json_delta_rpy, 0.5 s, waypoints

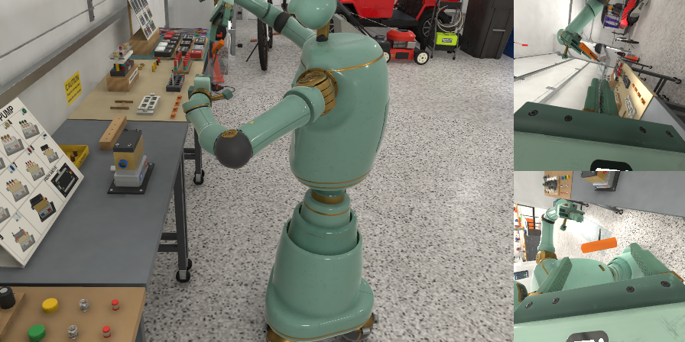R 477 -196 1226, -9 76 -64, 58 -49 -65, 101. L 444 58 1119, 15 -98 12, 2 -12 -99, 5. Base. Camera 25 1410 1567, 15 -86 -49, -98 -20 4

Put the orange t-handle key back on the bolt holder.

{"right": {"position": {"x": 0.1, "y": 0.8, "z": 0.1}}, "left": {"position": {"x": 0.1, "y": 0.7, "z": 0.4}, "rotation": {"roll": -0.4, "pitch": 0.0, "yaw": 0.0}, "grip": 0.00}, "base": {"forward": 14.7, "left": 6.6, "turn_left": 4.4}}
